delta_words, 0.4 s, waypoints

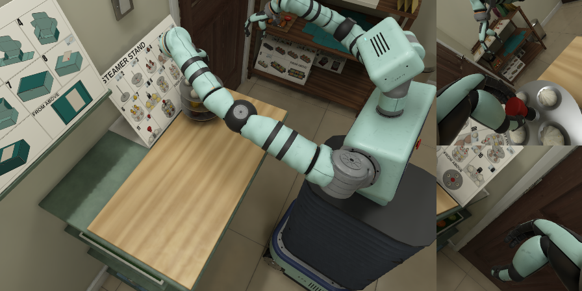R 156 769 1113, 0 100 0, -88 0 47, 43, tips 13 12 104, 20 67 105, 5 68 106. L -55 739 853, 0 100 0, -52 0 -86, 29, tips 13 -20 104, 21 -62 106, 5 -61 105. Base. Camera 1795, 1 81 59, 100 -1 0

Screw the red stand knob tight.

R right 0 tipaway 0 open 1t500500500i500500500m500499500 L near 1 ccw 19 open 9t500505500i500496500m500496500 B500500500
